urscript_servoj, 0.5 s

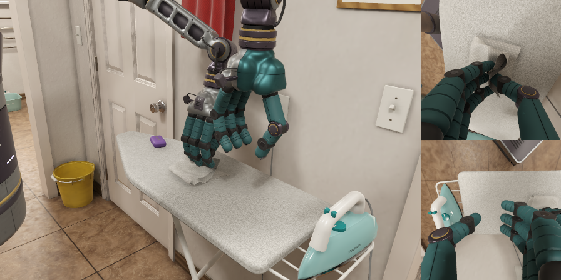R joints -12 69 23 80 -53 54 -72, 692 190 1100, 1 1 -100, -70 71 0, 50, tips 0 -40 232, 37 38 235, 0 38 234, -37 38 234. L joints 67 72 54 95 101 -65 76, 568 421 942, -14 -18 -97, 57 79 -23, 0, tips 0 13 232, 37 -3 233, 0 -15 237, -37 -1 232. Torso joints 380. Camera 611 -591 1427, -2 92 -38, 100 4 4
servoj([-0.2155, 1.2116, 0.4048, 1.4041, -0.9182, 0.9417, -1.2579]) # right
rq_move(192) # right
set_thumb([0.000, -0.040, 0.232]) # right
set_index([0.037, 0.038, 0.235]) # right
set_middle([0.000, 0.038, 0.234]) # right
set_ring([-0.037, 0.038, 0.234]) # right
servoj([1.1622, 1.2643, 0.9447, 1.6521, 1.7543, -1.1325, 1.3219]) # left
rq_move(255) # left
set_thumb([0.000, 0.013, 0.232]) # left
set_index([0.037, -0.003, 0.233]) # left
set_middle([0.000, -0.015, 0.237]) # left
set_ring([-0.037, -0.001, 0.232]) # left
set_torso([0.380])

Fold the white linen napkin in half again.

servoj([-0.2150, 1.2117, 0.4053, 1.4038, -0.9168, 0.9443, -1.2592]) # right
set_thumb([0.000, -0.041, 0.232]) # right
set_index([0.037, 0.037, 0.234]) # right
set_ring([-0.037, 0.037, 0.235]) # right
servoj([1.1396, 1.3136, 0.9296, 1.5388, 1.7661, -1.1299, 1.2628]) # left
set_thumb([0.000, 0.001, 0.227]) # left
set_index([0.037, -0.002, 0.233]) # left
set_middle([0.000, -0.003, 0.232]) # left
set_ring([-0.037, -0.002, 0.232]) # left
